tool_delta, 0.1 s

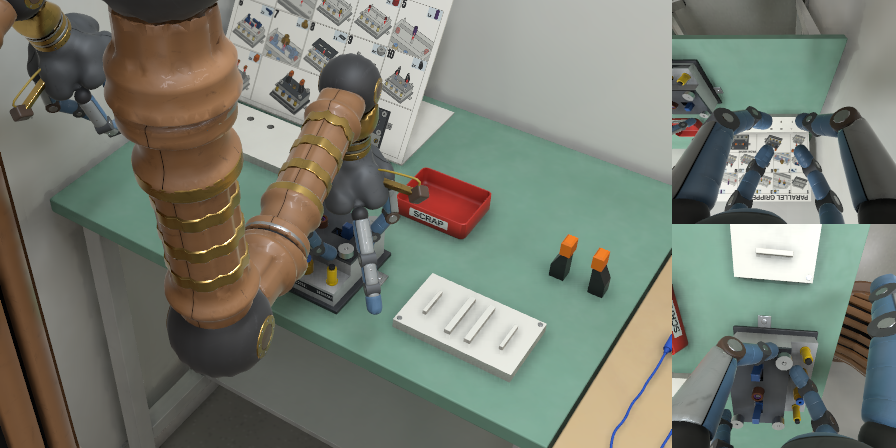R 20 1023 1117, -1 100 0, -96 -1 -27, 30, tips 0 -24 178, 136 0 166, 0 25 179, -135 0 166. L -333 881 1279, 26 88 39, -94 33 -12, 50, tips 0 35 179, 35 0 179, 0 -35 179, -34 0 179. Base. Camera 1102, 0 66 75, 100 0 0

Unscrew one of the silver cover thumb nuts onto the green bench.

R500500500500500532502t500499500i510500492m500500500r489500492 L500500500500500500499t500500499i500500500m500500500r500500500 B500500500
